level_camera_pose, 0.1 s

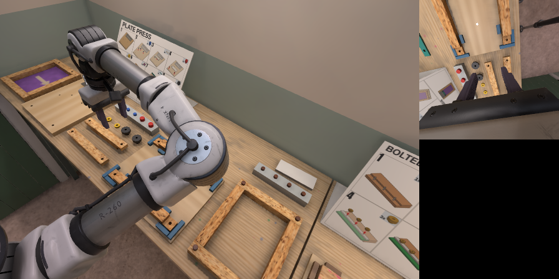R -246 452 468, 0 100 0, -61 0 -79, 52. Base. Camera 644, 6 74 67, 100 -8 0
R438613367500600500439500421052 B500500500

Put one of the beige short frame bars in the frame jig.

R433616372500600500439500421052
